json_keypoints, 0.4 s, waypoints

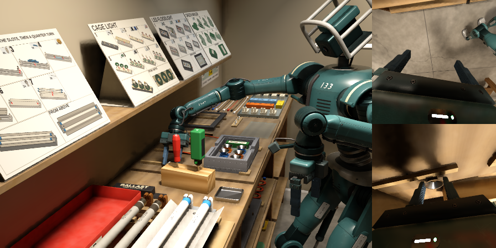R 649 -178 36, 26 45 -86, -87 49 -1, 45. L 406 517 183, -1 0 -100, -75 -66 0, 110. Base. Camera 854 1396 675, -16 -94 -29, -98 18 -2
{"right": {"points": [618.3, -231.6, 138.7, 677.4, -194.0, 36.0, 621.0, -162.5, 35.5]}, "left": {"points": [406.3, 516.8, 302.8, 356.8, 474.1, 182.9, 454.4, 560.0, 182.6]}, "base": [0.0, 0.0, 0.000]}

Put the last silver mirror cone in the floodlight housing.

{"right": {"points": [605.6, -221.6, 157.5, 661.7, -182.4, 55.2, 613.3, -156.9, 53.1]}, "base": [-0.1, 0.0, 0.000]}
